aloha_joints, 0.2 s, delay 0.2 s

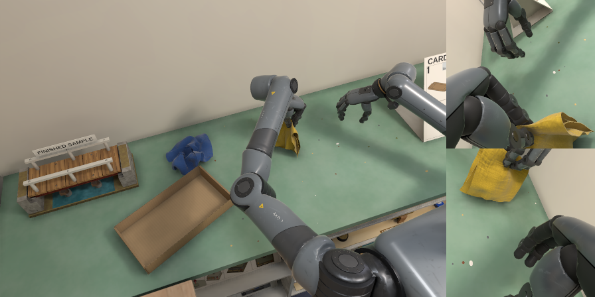R joints 30 50 -18 103 67 -75 -12, 612 -235 95, 0 0 -100, 70 71 0, 50, tips 17 14 124, 27 80 125, 6 80 125, -16 80 121. L joints 69 26 -47 66 89 -74 -40, 659 -21 123, 0 0 -100, -9 100 0, 0, tips 16 -35 124, 24 -49 124, 6 -49 125, -13 -48 121. Torso joints 654. Camera -50 464 1027, 60 -19 -77, -38 -92 -7
[1.210, 0.460, -0.813, 1.161, 1.554, -1.292, -0.706, 0.00, 0.016, -0.035, 0.124, 0.024, -0.049, 0.124, 0.006, -0.049, 0.125, -0.013, -0.048, 0.121, 0.518, 0.868, -0.311, 1.803, 1.177, -1.306, -0.215, 0.52, 0.017, 0.014, 0.124, 0.027, 0.080, 0.125, 0.006, 0.080, 0.125, -0.016, 0.080, 0.121, 0.654]

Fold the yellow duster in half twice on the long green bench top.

[1.230, 0.466, -0.805, 1.168, 1.554, -1.312, -0.682, 0.00, 0.019, -0.054, 0.117, 0.023, -0.039, 0.120, 0.006, -0.044, 0.122, -0.012, -0.048, 0.121, 0.518, 0.868, -0.311, 1.803, 1.177, -1.306, -0.215, 0.52, 0.017, 0.013, 0.124, 0.027, 0.080, 0.125, 0.006, 0.080, 0.125, -0.016, 0.080, 0.121, 0.654]
